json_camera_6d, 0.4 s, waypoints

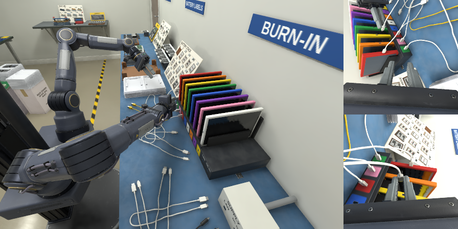R 7 -73 821, 36 -38 85, -6 -92 -38, 11. L -118 -239 941, 63 77 -1, -47 40 79, 26. Base. Camera 607, 1 -77 -64
{"right": {"position": [0.007, -0.073, 0.821], "rotation": [-0.930, -0.090, 0.357, -0.058, -0.922, -0.384], "gripper": 0.011}, "left": {"position": [-0.118, -0.239, 0.941], "rotation": [-0.617, 0.494, -0.613, -0.468, 0.397, 0.790], "gripper": 0.026}, "base": [0.000, 0.000, 0.000]}

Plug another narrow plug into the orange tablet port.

{"right": {"position": [0.012, -0.092, 0.837], "rotation": [-0.931, -0.197, 0.307, -0.007, -0.833, -0.554], "gripper": 0.008}, "left": {"position": [-0.118, -0.239, 0.942], "rotation": [-0.625, 0.490, -0.608, -0.462, 0.395, 0.794], "gripper": 0.026}, "base": [0.000, 0.000, -0.001]}
